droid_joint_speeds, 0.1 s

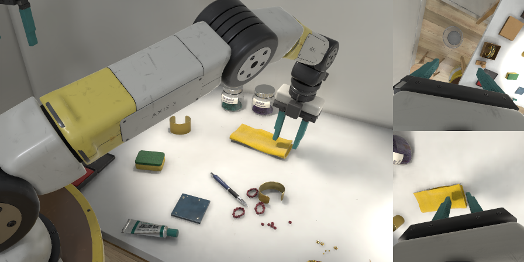R joints 26 68 15 48 -17 64 -9, 752 -359 798, 1 13 -99, -5 -99 -13, 45. L joints 13 19 -8 101 -7 57 -8, 539 350 1023, 0 0 -100, 17 -99 0, 110. Camera -65 -533 1402, 71 39 -58, 48 -88 0

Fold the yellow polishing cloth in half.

[0.01, 0.08, -0.01, -0.08, 0.00, -0.01, -0.03, 0.59, 0.00, 0.00, 0.00, 0.00, 0.00, 0.00, 0.00, 0.00]
